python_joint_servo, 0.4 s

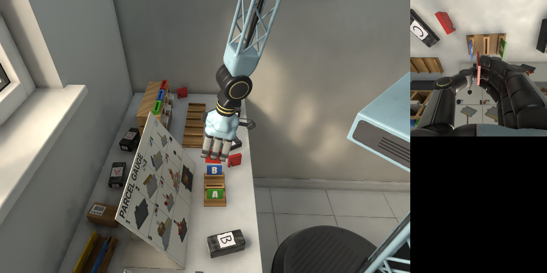R joints -36 46 2 123 -28 2 -68, 506 358 174, 13 12 -98, -69 73 0, 0, tips 0 -12 175, 30 9 178, 0 10 178, -30 10 178. Torso joints 730. Base. Camera 17 814 840, 57 -48 -67, -65 -76 0
arm.servo_j([-0.633, 0.794, 0.042, 2.143, -0.491, 0.028, -1.178])
arm.gripper.move(0.000)
arm.move_thumb(0.000, -0.012, 0.175)
arm.move_index(0.030, 0.009, 0.178)
arm.move_middle(0.000, 0.010, 0.178)
arm.move_ring(-0.030, 0.010, 0.178)
torso.move(0.730)
base.move(0.000, 0.000, 0.000)

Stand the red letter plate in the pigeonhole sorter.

arm.servo_j([-0.543, 0.761, 0.072, 2.101, -0.443, 0.113, -1.133])
arm.move_thumb(0.000, 0.009, 0.164)
arm.move_index(0.030, -0.002, 0.172)
arm.move_middle(0.000, -0.002, 0.172)
arm.move_ring(-0.030, -0.001, 0.173)
